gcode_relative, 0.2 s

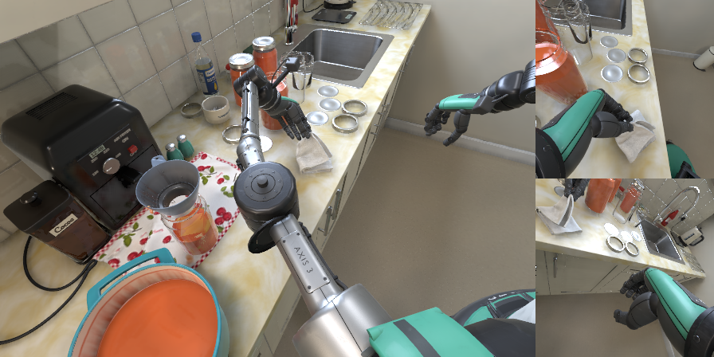R 500 -203 105, -1 0 -100, 98 21 -1, 33, tips 15 23 125, 21 70 126, 4 70 125, -13 71 122, -28 73 109. L 644 104 89, -53 -41 -74, -83 44 35, 0, tips 16 -39 126, 22 -53 126, 3 -48 126, -13 -47 122, -28 -50 110. Camera 99 322 576, 64 -11 -76, -25 -97 -7

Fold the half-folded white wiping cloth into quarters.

T1 G91 G1 X0.0 Y0.0 Z0.0 A0.0 B0.0 C0.0 S33.1
T2 G91 G1 X0.1 Y0.6 Z-0.3 A-0.5 B0.4 C-0.4 S0.0
